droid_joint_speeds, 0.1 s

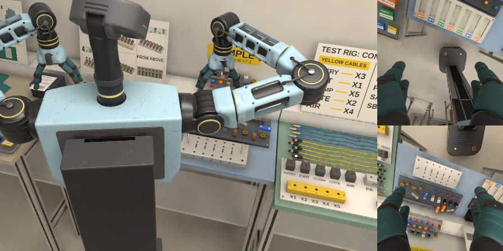R joints 11 104 9 130 -66 97 131, 330 -323 324, 0 0 -100, 0 100 0, 112, tips 19 -66 131, 19 66 131, -19 66 131, -19 -66 131. L joints 104 60 -78 124 -70 106 -23, 362 204 341, 0 0 -100, 0 -100 0, 112, tips 19 66 131, 19 -66 131, -19 -66 131, -19 66 131. Torso joints 799. Base. Camera -620 -89 992, 75 -11 -66, -11 -99 4

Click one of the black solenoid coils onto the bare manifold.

[0.00, -0.11, -0.05, -0.08, -0.04, -0.03, -0.15, 0.00, 0.000, 0.000, 0.000, 0.000, 0.000, 0.000, 0.000, 0.000, 0.000, 0.000, 0.000, 0.000, 0.00, 0.00, 0.00, 0.00, 0.00, 0.00, 0.00, 0.00, 0.000, 0.000, 0.000, 0.000, 0.000, 0.000, 0.000, 0.000, 0.000, 0.000, 0.000, 0.000, 0.000, 0.000, 0.000, 0.00]
